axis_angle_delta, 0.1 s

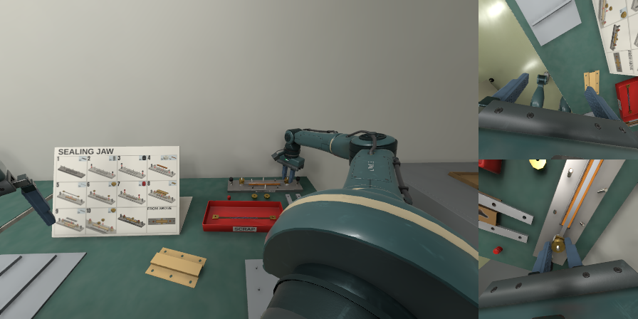R 299 -701 880, -1 0 -100, 97 -24 -1, 26. L 478 44 1088, 0 0 -100, 0 -100 0, 110. Base. Head -51 28. Camera 86 -71 1311, 55 -69 -47, -78 -63 0

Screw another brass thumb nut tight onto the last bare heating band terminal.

right position: 0.0 0.0 0.0; rotation: -0.02 -0.02 -1.00 17.5; gripper: 1.8
left position: 0.0 0.0 0.0
base: 0.0 0.0 0.0
